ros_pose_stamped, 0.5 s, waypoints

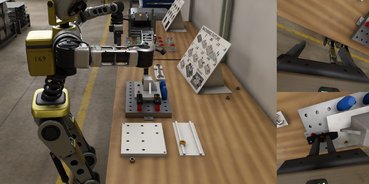R 430 61 86, 0 0 -100, -19 -98 0, 23. L 322 321 182, 0 0 -100, 0 -100 0, 110. Base. Camera 58 -1453 690, 20 89 -41, 98 -21 2
right_pose: {position: {x: 0.4303, y: 0.0614, z: 0.0862}, orientation: {x: -0.996, y: 0.095, z: 0.001, w: 0.001}}
right_gripper: {position: 0.0228}
left_pose: {position: {x: 0.3222, y: 0.3214, z: 0.1816}, orientation: {x: -1.000, y: 0.000, z: 0.000, w: 0.000}}
left_gripper: {position: 0.1100}
base: {forward: 0.0000, left: 0.0000, turn_left: 0.000}

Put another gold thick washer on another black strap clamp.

right_pose: {position: {x: 0.4304, y: 0.0613, z: 0.0863}, orientation: {x: -0.995, y: 0.095, z: 0.000, w: 0.000}}
right_gripper: {position: 0.0378}
base: {forward: 0.0001, left: 0.0000, turn_left: 0.000}
